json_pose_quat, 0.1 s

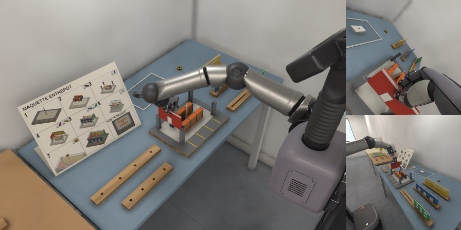R 587 -121 898, -2 -6 -100, -10 -99 6, 0, tips 13 32 104, 20 45 105, 5 44 105, -9 35 50. Base. Camera 38 683 1809, 40 -60 -69, -84 -55 -1
{"arm": {"position": [0.587, -0.121, 0.898], "rotation": [0.030, 0.998, -0.048, -0.009], "gripper": 0.000, "thumb": [0.013, 0.032, 0.104], "index": [0.020, 0.045, 0.105], "middle": [0.005, 0.044, 0.105], "ring": [-0.009, 0.035, 0.050]}, "base": [0.000, 0.000, 0.000]}

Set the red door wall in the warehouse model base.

{"arm": {"position": [0.587, -0.122, 0.869], "thumb": [0.013, 0.038, 0.102], "index": [0.019, 0.042, 0.104], "middle": [0.005, 0.041, 0.104]}}
